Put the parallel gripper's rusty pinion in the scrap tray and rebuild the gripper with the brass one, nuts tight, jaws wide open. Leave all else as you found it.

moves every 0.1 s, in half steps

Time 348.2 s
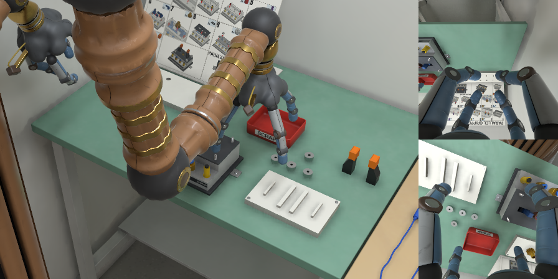C541 R527746537500600500453501588195t500390679i609500679m500610679r390500679e478691448 L417720570526588538406533488050t500535679i535500679m500465679r466500679e346678455

R461498506502536502500
R461498506502536500500
R463496509500534500500
R465494511500534500500
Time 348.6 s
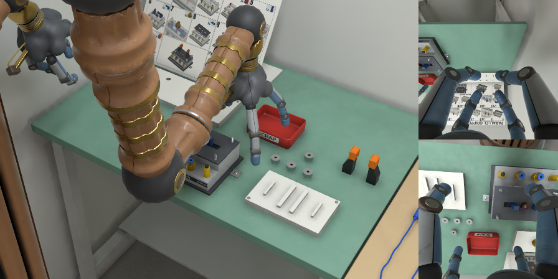C541 R519745540500600500479500598195t500390679i609500679m500610679r390500679e476692446 L417720569526588538406533488050t500535679i535500679m500465679r466500679e346679455

R465496509500534500500
R465498507500534502500
R463498507500536502500
R463498507500536500500
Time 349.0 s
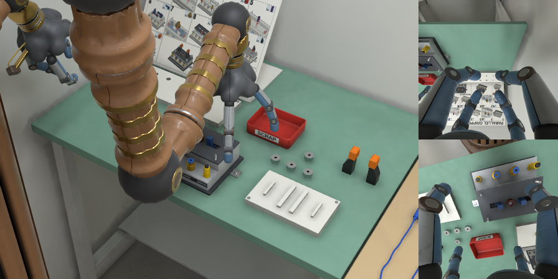C541 R511745542500600500507500600195t500390679i609500679m500610679r390500679e474692446 L417720570526588538406533488050t500535679i535500679m500465679r466500679e346679455

R463498507500534500500
R463498507502534500500
R461498508502534500500
R463500507500534502500
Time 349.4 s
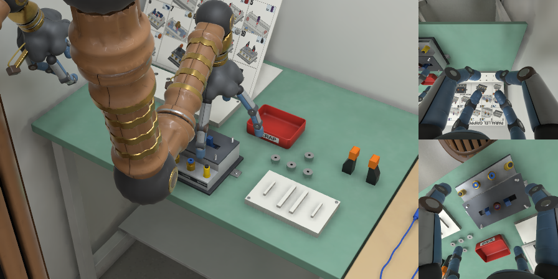C541 R503745544500600500533500594195t500390679i609500679m500610679r390500679e472692446 L417720570526588538406533488050t500535679i535500679m500465679r466500679e346679455

R463502507500534502500
R463514507500534500500
R467528507500532500500
R480544504500520500500
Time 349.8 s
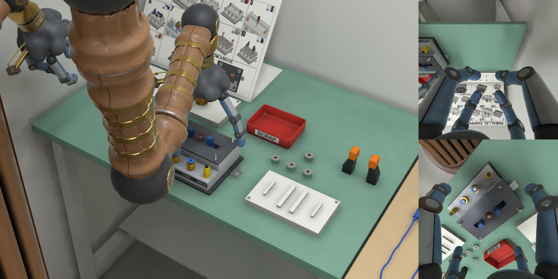C541 R496749546500600500555500583195t500390679i609500679m500610679r390500679e471692446 L417720570526588538406533488050t500535679i535500679m500465679r466500679e346679455

R492556501
R498548500
R500530498
R500514496
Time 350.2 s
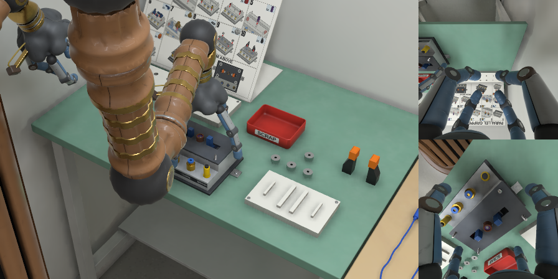C541 R495759546500600499556500583195t500390679i609500679m500610679r390500679e471692446 L417720570526588538406533488050t500535679i535500679m500465679r466500679e346679455

hold
R500498498502500500500
R500498498
Rt500503500i497500500m500497500r503500500
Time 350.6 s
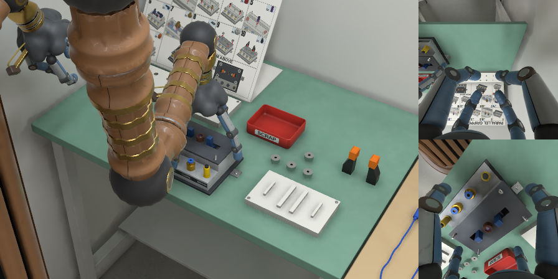C541 R495759546500600500556500583195t500390679i609500679m500610679r390500679e471693445 L417720570526588538406533488050t500535679i535500679m500465679r466500679e346679455

R502500498t500505500i495500500m500495500r505500500
R502502496t500505500i495500500r505500500
Rt500504500i495500500m500496500r505500500
Rt500503500i495500500m500496500r505500500
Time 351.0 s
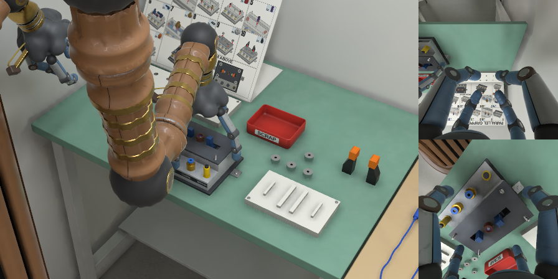C541 R496760546500600500556500583188t500396679i603500679m500604679r397500679e471693445 L417720570526588538406533488050t500535679i535500679m500465679r466500679e346679455

R500498498t500502500i495500500m500496500r504500500
Rt500502500i495500500m500496500r504500500
Rt500503500i495500500m500496500r504500500
Rt500503500i495500500m500496500r504500500
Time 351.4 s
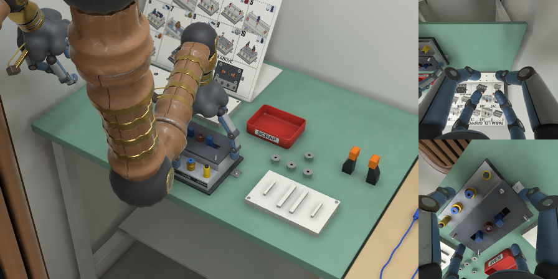C541 R496759546500600500556500583178t500400679i595500679m500598679r403500679e471693445 L417720570526588538406533488050t500535679i535500679m500465679r466500679e346679455

Rt500503500i495500500m500496500r504500500
Rt500503500i501500500m500496500r504500500
R500498498t500504500i501500500m500496500r504500500
Rt500504500m500496500r499500500
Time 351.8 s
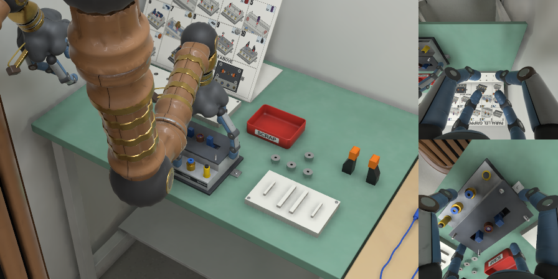C541 R496759546500600500556500583168t500405679i595500679m500593679r407500679e471693445 L417720570526588538406533488050t500535679i535500679m500465679r466500679e346679455

Rt500504500m500496500r499500500
Rt500503500m500496500
Rt500503500m500496500
Rt500503500m500496500
Rm500496500
Rt500502500m500496500
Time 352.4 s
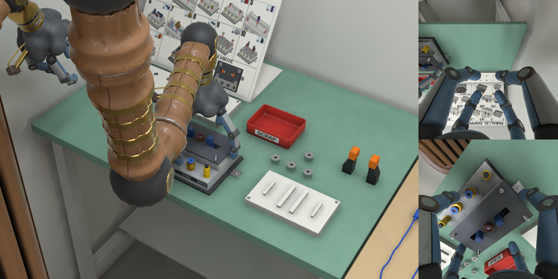C541 R496759546500600500556500583155t500411679i595500679m500585679r406500679e471693445 L417720570526588538406533488050t500535679i535500679m500465679r466500679e346679455

Rt500502500m500496500
Rm500496500
Rt500502500m500496500
Rm500495500
Rt500502500m500495500
Rm500495500
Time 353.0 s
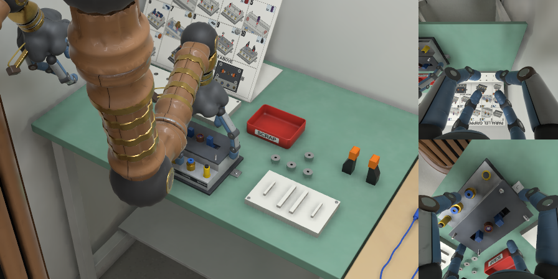C541 R496759546500600500556500583147t500413679i595500679m500580679r406500679e471693445 L417720570526588538406533488050t500535679i535500679m500465679r466500679e346679455

Rt500502500m500495500
Rm500495500
Rt500497500m500495500
Rm500495500
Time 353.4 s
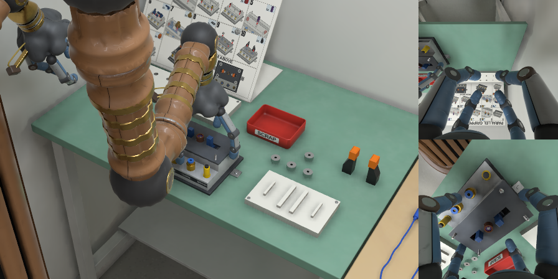C541 R496759546500600500556500583139t500414679i595500679m500573679r406500679e471693445 L417720570526588538406533488050t500535679i535500679m500465679r466500679e346679455

Rm500495500
Rm500495500
Rm500495500
Rm500495500
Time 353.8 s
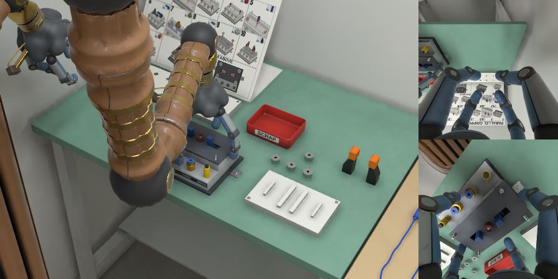C541 R496759546500600500556500583136t500412679i595500679m500568679r406500679e471693445 L417720570526588538406533488050t500535679i535500679m500465679r466500679e346679455

Rm500495500
Rm500495500
Rm500495500
Rm500495500
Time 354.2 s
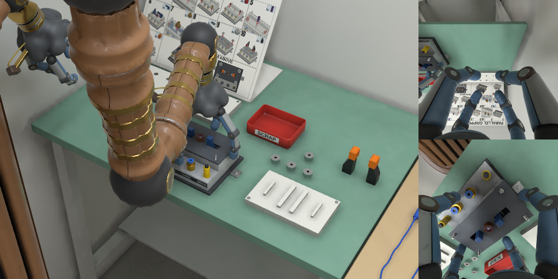C541 R496759546500600500556500583131t500411679i595500679m500562679r406500679e471693445 L417720570526588538406533488050t500535679i535500679m500465679r466500679e346679455

Rm500495500
Rm500495500
Rm500495500
Rm500494500
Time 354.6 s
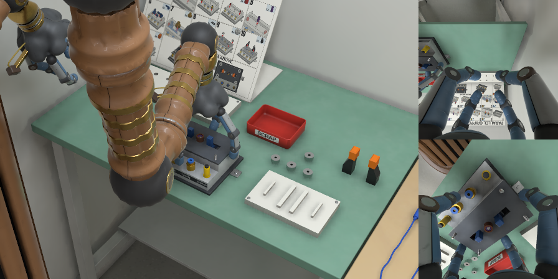C541 R496759546500600500556500583125t500411679i595500679m500556679r406500679e471693445 L417720570526588538406533488050t500535679i535500679m500465679r466500679e346679455

Rt500505499i497500500m500497499r502500500
Rt500509500i491500501m500492498r509500501
Rt500514500i483500502m500485496r517500502
Rt500515500i476500502m500479494r524500502
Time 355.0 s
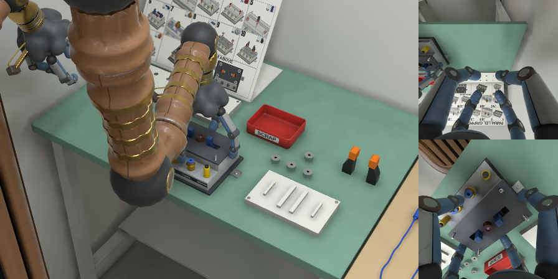C541 R496759546500600500556500583110t500423679i593499679m500553679r408500679e471693445 L417720570526588538406533488050t500535679i535500679m500465679r466500679e346679455

hold
Ri477501502
hold
hold
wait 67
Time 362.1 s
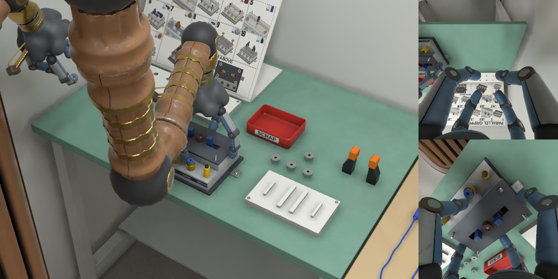C541 R496759547500600500556500583101t500431679i592498679m500551678r408498679e471693445 L417720570526588538406533488050t500535679i535500679m500465679r466500679e345678455

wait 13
Rt500504500i472502501m500479493r528502501
Rt500509499i464502500m500472489r536502500
Rt500509499i463502500m500471489r537502500
Ri463502500
